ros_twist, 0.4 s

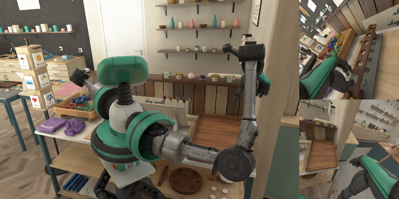R 361 -343 605, -1 26 -97, 100 0 -1, 96, tips 15 -12 123, 21 106 124, 4 106 125, -13 107 122, -28 104 102. L 181 715 163, -2 5 -100, -8 -100 -5, 17, tips 14 -29 124, 23 -62 125, 6 -61 125, -10 -43 56, -22 -42 51. Base. Camera -322 -779 924, 47 79 -40, 85 -53 -5

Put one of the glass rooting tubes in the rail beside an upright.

right_twist: {linear: {x: 0.000, y: 0.000, z: 0.000}, angular: {x: 0.00, y: 0.00, z: 0.00}}
right_gripper: {position: 0.096}
right_thumb: {thumb_x: 0.000, thumb_y: 0.000, thumb_z: 0.000}
right_index: {index_x: 0.000, index_y: 0.000, index_z: 0.000}
right_middle: {middle_x: 0.000, middle_y: 0.000, middle_z: 0.000}
right_ring: {ring_x: 0.000, ring_y: 0.000, ring_z: 0.000}
right_little: {little_x: 0.000, little_y: 0.000, little_z: 0.000}
left_twist: {linear: {x: 0.000, y: 0.001, z: -0.017}, angular: {x: -0.01, y: 0.01, z: 0.00}}
left_gripper: {position: 0.001}
left_thumb: {thumb_x: 0.000, thumb_y: 0.000, thumb_z: 0.000}
left_index: {index_x: 0.000, index_y: 0.000, index_z: 0.000}
left_middle: {middle_x: 0.000, middle_y: 0.000, middle_z: 0.000}
left_ring: {ring_x: 0.000, ring_y: 0.000, ring_z: 0.000}
left_little: {little_x: 0.000, little_y: 0.000, little_z: 0.000}
cmd_vel: {linear: {x: 0.000, y: 0.000}, angular: {z: 0.000}}
